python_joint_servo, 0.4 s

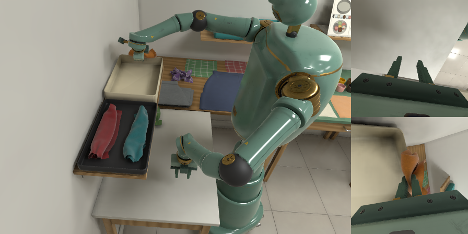R joints 101 5 -129 41 -133 114 -8, 619 -288 406, 7 -71 -70, 0 -70 71, 11. L joints 67 46 -107 102 83 -72 -5, 368 235 113, 0 0 -100, -100 0 0, 41. Torso joints 499. Base. Camera 423 851 1028, -1 -74 -68, -100 -4 5
right.servo_j([1.771, 0.091, -2.253, 0.716, -2.322, 1.996, -0.133])
right.gripper.move(0.011)
left.servo_j([1.163, 0.808, -1.861, 1.774, 1.450, -1.253, -0.086])
left.gripper.move(0.041)
torso.move(0.499)
base.move(0.000, 0.000, 0.000)

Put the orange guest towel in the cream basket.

right.servo_j([1.720, -0.014, -2.269, 0.580, -2.315, 2.025, -0.170])
right.gripper.move(0.008)
left.servo_j([1.163, 0.808, -1.861, 1.775, 1.450, -1.253, -0.084])
